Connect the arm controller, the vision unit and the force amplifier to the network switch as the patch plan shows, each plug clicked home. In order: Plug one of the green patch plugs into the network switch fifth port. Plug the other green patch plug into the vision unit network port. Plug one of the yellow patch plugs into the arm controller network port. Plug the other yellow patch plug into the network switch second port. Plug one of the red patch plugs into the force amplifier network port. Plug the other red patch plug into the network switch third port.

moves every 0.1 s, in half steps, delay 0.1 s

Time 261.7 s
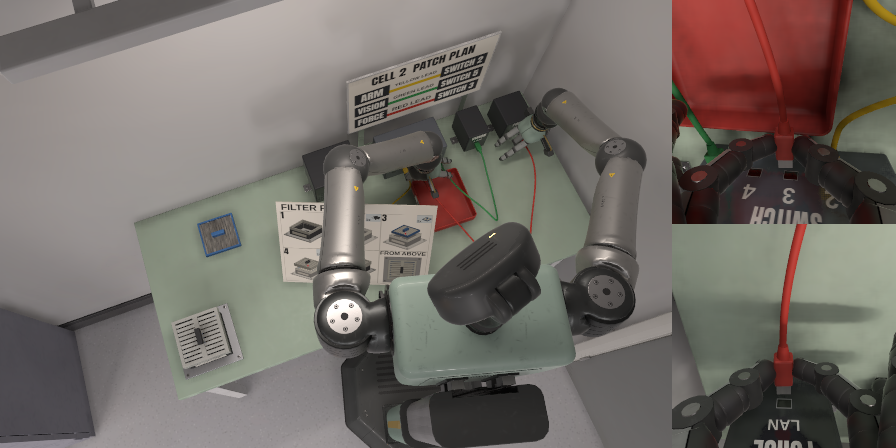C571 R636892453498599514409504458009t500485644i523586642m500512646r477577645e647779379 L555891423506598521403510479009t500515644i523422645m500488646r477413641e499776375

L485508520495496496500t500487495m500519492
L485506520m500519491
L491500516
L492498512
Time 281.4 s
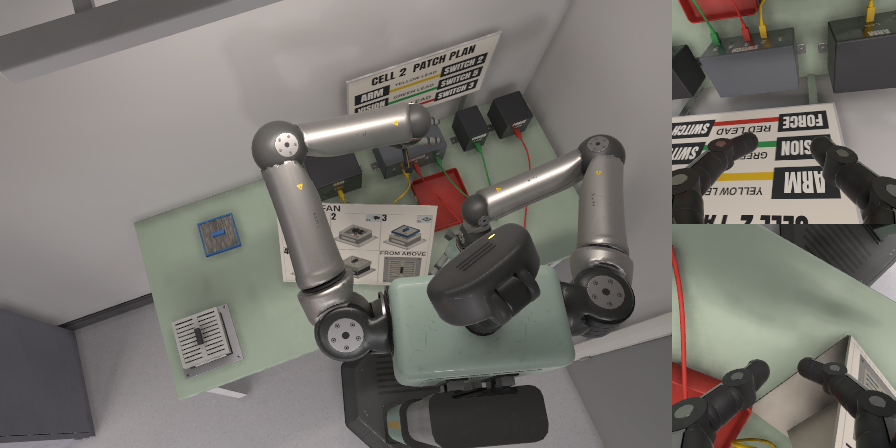C571 R569880351497600501437499422021t500480645i523602629m500518646r477599632e630781383 L529820418495591541401500489039t500530645i523398629m500472647r477397629e470726362

R421514432497500501500e386524504
R428514446498504505500r500504497e404506499
R440514462499510508500r500502498e438506497
R450512480500516511500r500503497
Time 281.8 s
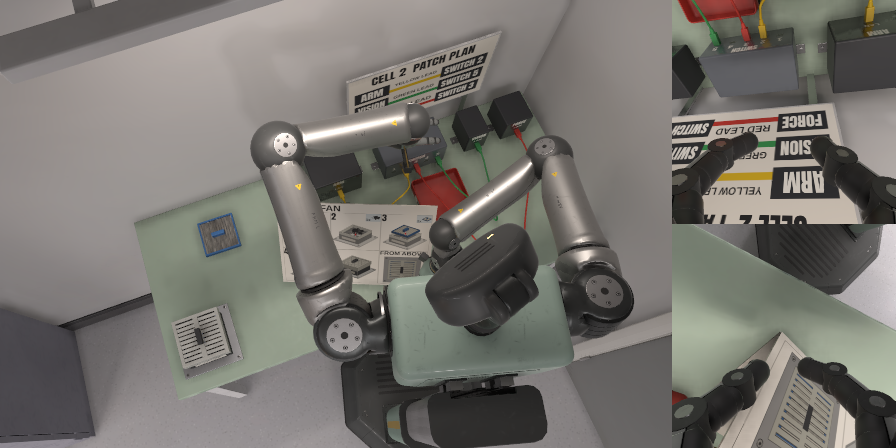C571 R553883339494600500435496424021t500480645i523602629m500518646r477601631e609784383 L529820418496591541401500489039t500530645i523398629m500472647r477397629e470726362

R457512488501518513500
R459512493503520517500
R460512497505524518500e509540489
R460512502507526518500
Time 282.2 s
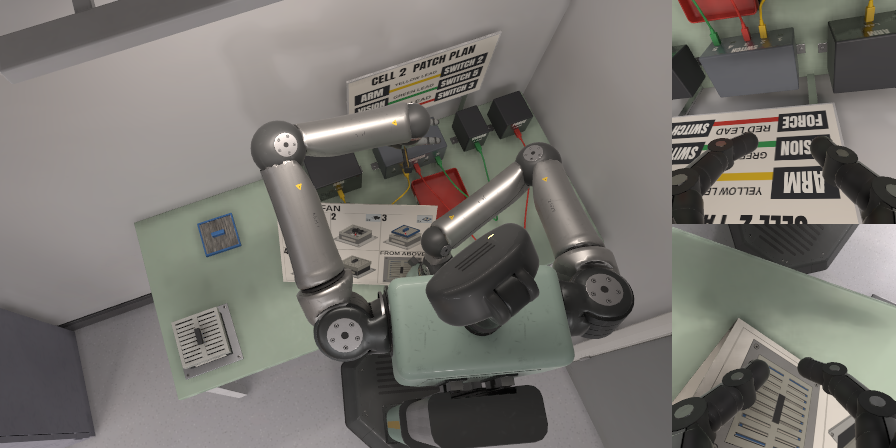C571 R543886338483598504424490436021t500480645i523602629m500518646r477602629e607791381 L529820418496591541401500489039t500530645i523398629m500472647r477397629e470726362

R462512503508526517500
R461512504510528517500
R459512504510528517500
R462512503512526518500
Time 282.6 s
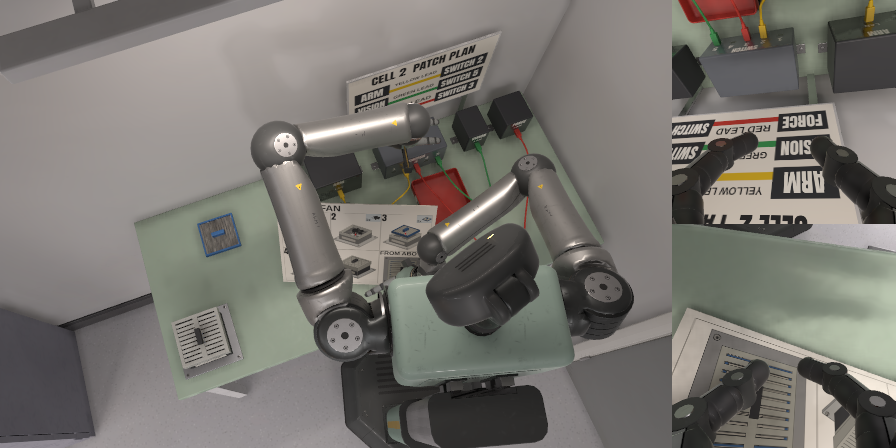C571 R534889340473595515414483452021t500480645i523602629m500518646r477602629e605799378 L529820418496591541401500489039t500530645i523398629m500472647r477397629e470726362

R463512503512526516500
R471508500510520513500
R487504499504510506500
R496500498
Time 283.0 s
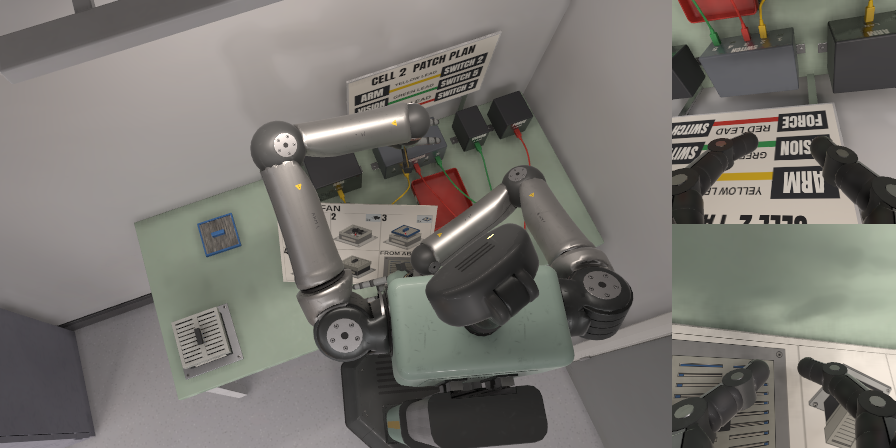C571 R528891341467591525410478463021t500480645i523602629m500518646r477602629e602804375 L529820418496591541401500489039t500530645i523398629m500472647r477397629e470726362

R501498498
hold
hold
hold
R503500497
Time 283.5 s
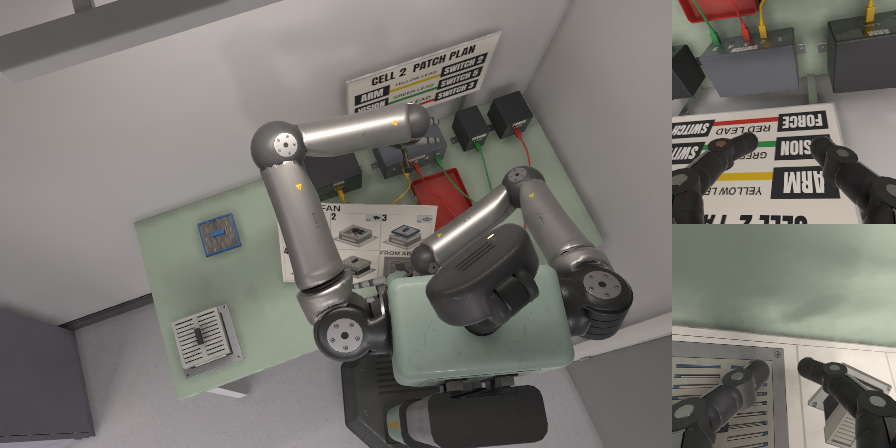C571 R528891341467591525410478463021t500480645i523602629m500518646r477602629e602804375 L529820418496591541401500489039t500530645i523398629m500472647r477397629e470726362

hold
hold
hold
R498500514
R493498530e510480513
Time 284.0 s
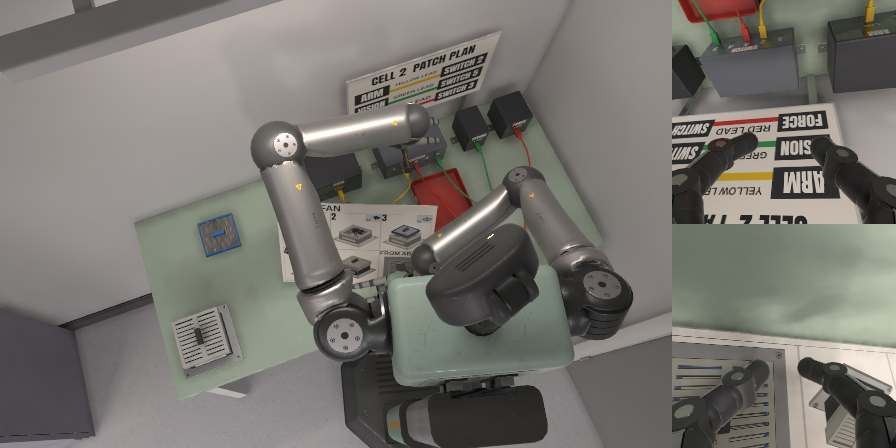C571 R528892341467591525410478463021t500480645i523602629m500518646r477602629e603804375 L529820418496591541401500489039t500530645i523398629m500472647r477397629e470726362

R490498537e510476513
R491498540e512478512
R491498540
R489498539
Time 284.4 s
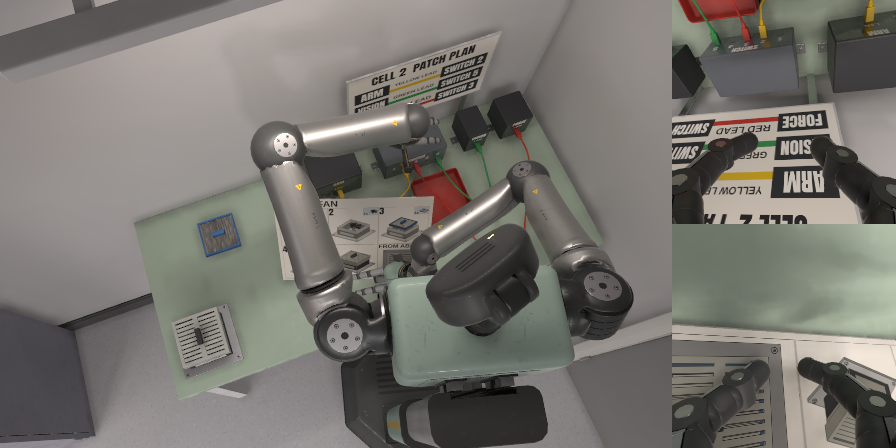C571 R526892349467591525410478463020t500480645i523602629m500518646r477602629e605799378 L529820418496591541401500489039t500530645i523398629m500472647r477397629e470726362

R490498537
R489498539
R490498537t500499501
R493498530
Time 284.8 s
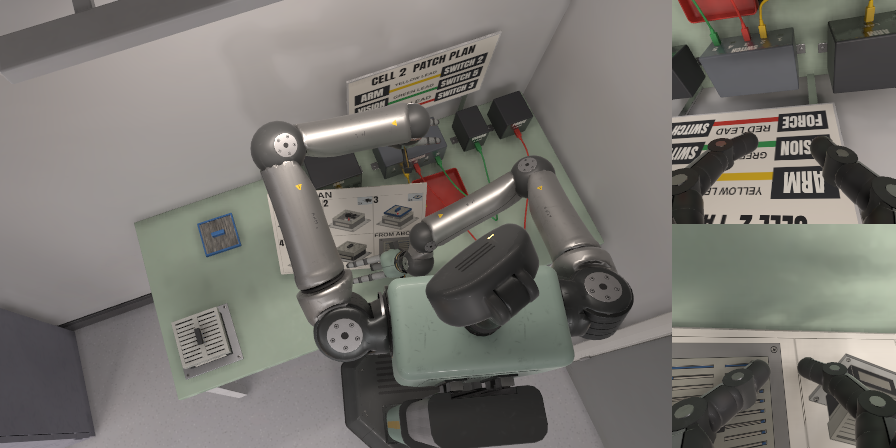C571 R524892358467591525410478463020t500480645i523602629m500518646r477602629e607797379 L529820418496591541401500489039t500530645i523398629m500472647r477397629e470726362

R502498501e503494503
R513496471t500497500m500502500
R522490451t500494500m500506500
R525488448t500491500m500509501
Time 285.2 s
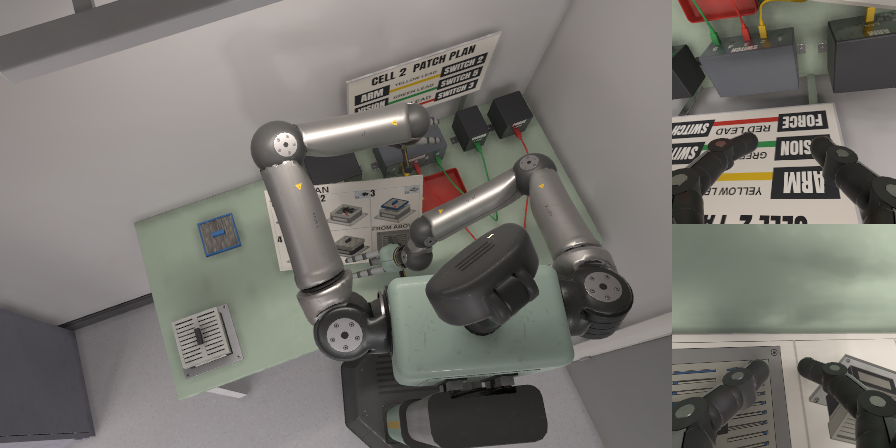C571 R525891357467591525410478463023t500479645i523602629m500519646r477602629e607798379 L529820419496591541401500489039t500530645i523398629m500472647r477397629e470726362

R523488453e499506497
R521490461m500505500e496502498
R512494477
hold
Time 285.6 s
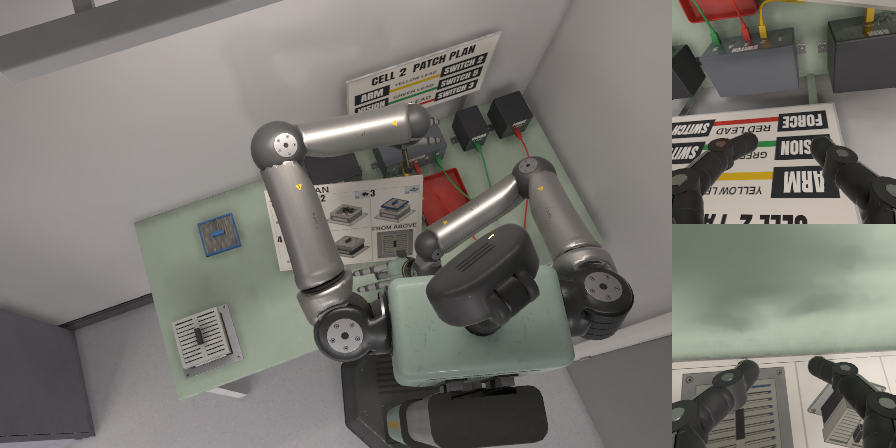C571 R529889348467591525410477463038t500471645i523602629m500527647r477602629e607799378 L529820418496591541401500489039t500530645i523398629m500472647r477397629e470726362

hold
R501498498
L502498496498498499500
L502498496492490499500
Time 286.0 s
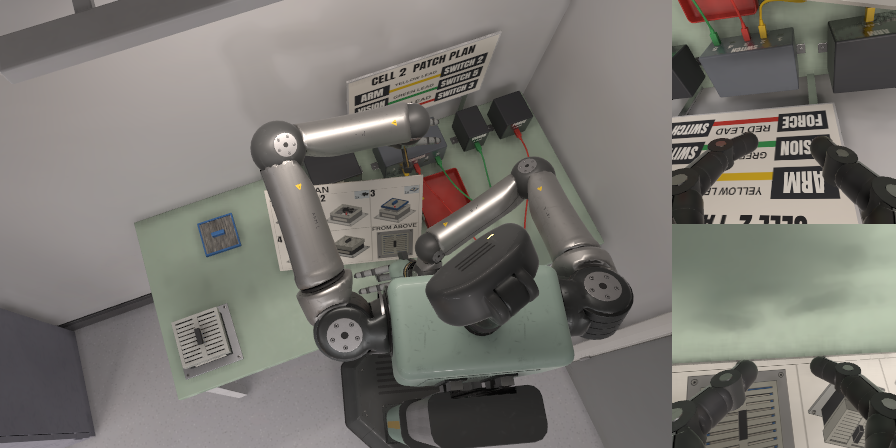C571 R530889348467591525410478463040t500470645i523602629m500528646r477602629e606799378 L529820418496591540401500489039t500530645i523398629m500472647r477397629e470726362

L501498498486482498500
L500496500482478496500
L500496500482476496500
L500498500483476495500e525496507
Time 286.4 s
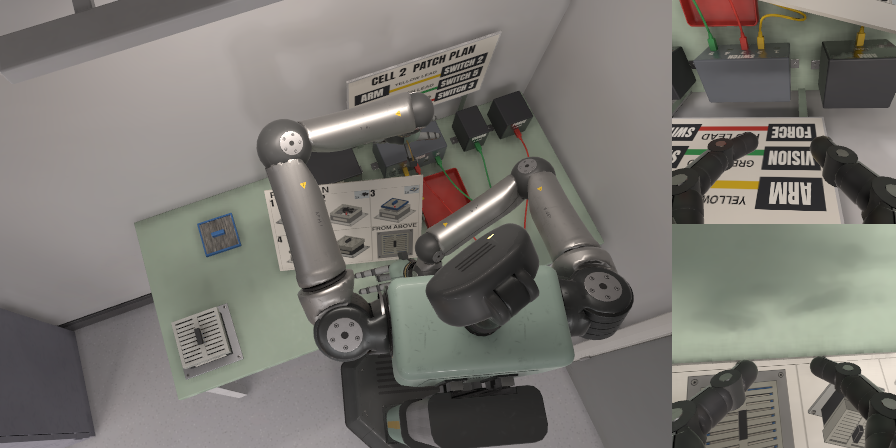C571 R530889348467591525410478463040t500470645i523602629m500528646r477602629e606799378 L529820418493596528404500473039t500530645i523398629m500472647r477397629e473727363

L498498499483476495500e525488502
L498496499483476495500
L498496499484478493500
L498498499489488495500
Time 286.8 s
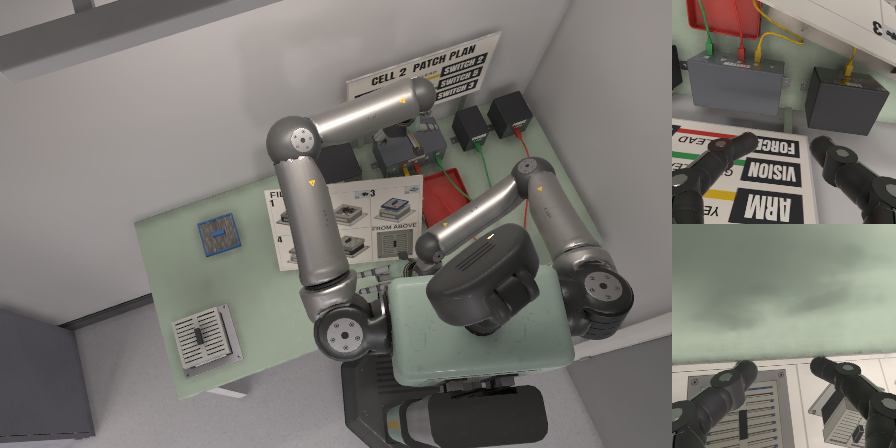C571 R530889348467591525410478463040t500470645i523602629m500528646r477602629e606799378 L528820418493599514410500456039t500530645i523398629m500472647r477397629e477726364

L501498498496496498500
hold
hold
hold
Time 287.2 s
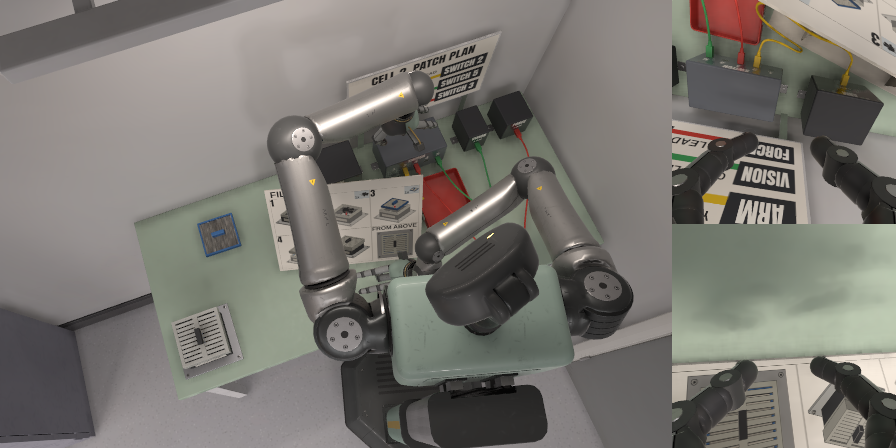C571 R530889348467591525410478463040t500470645i523602629m500528646r477602629e606799378 L528820418494599512411500454039t500530645i523398629m500472647r477397629e477727364

hold
hold
L503500497
hold
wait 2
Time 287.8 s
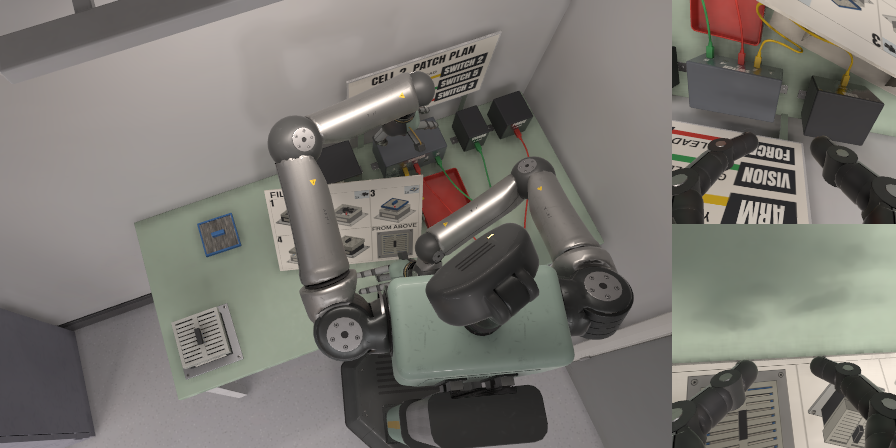C571 R530889348467591525410478463040t500470645i523602629m500528646r477602629e606799378 L529820418494599512411500454039t500530645i523398629m500472647r477397629e477727365

hold
L501498498
hold
hold
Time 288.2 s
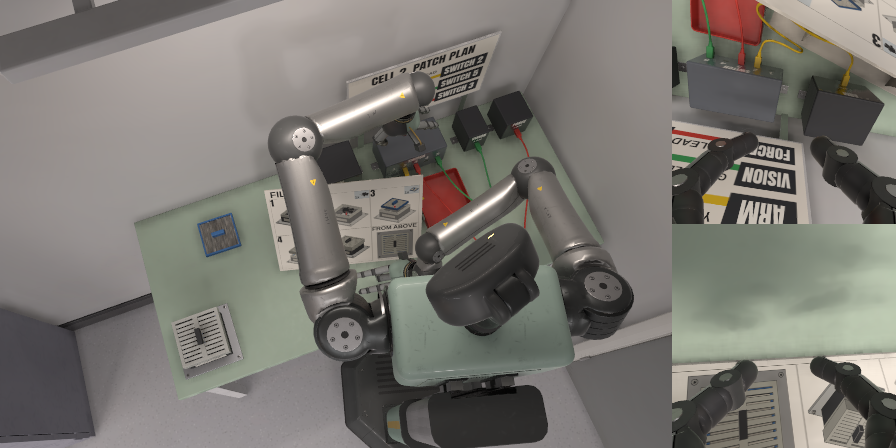C571 R530889348467591525410478463040t500470645i523602629m500528646r477602629e606799378 L529820418494599512411500454039t500530645i523398629m500472647r477397629e477727365

hold
hold
hold
hold
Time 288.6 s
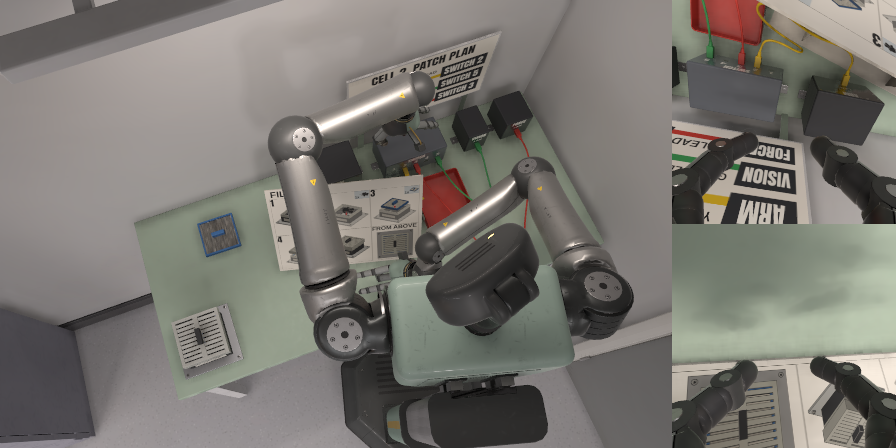C571 R530889348467591525410478463040t500470645i523602629m500528646r477602629e606799378 L529820419494599512411500454039t500530645i523398629m500472647r477397629e477727365

done
